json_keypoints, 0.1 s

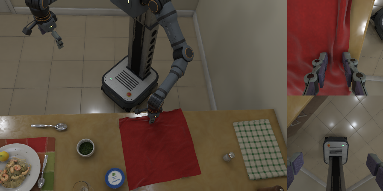R 606 26 406, 0 0 -100, 0 -100 0, 106. L 441 533 20, 0 -1 -100, -60 -80 1, 28. Camera 918 759 1295, -39 -24 -89, -66 75 8
{"right": {"points": [606.2, 26.5, 525.8, 605.9, 89.2, 405.6, 606.0, -36.8, 405.9]}, "left": {"points": [441.2, 533.7, 140.0, 426.7, 513.8, 20.1, 455.3, 552.1, 19.9]}}

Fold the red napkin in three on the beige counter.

{"right": {"points": [606.8, 27.0, 525.6, 606.4, 89.7, 405.4, 606.5, -36.3, 405.8]}, "left": {"points": [442.3, 535.1, 138.3, 430.6, 519.0, 18.4, 453.8, 550.2, 18.3]}}
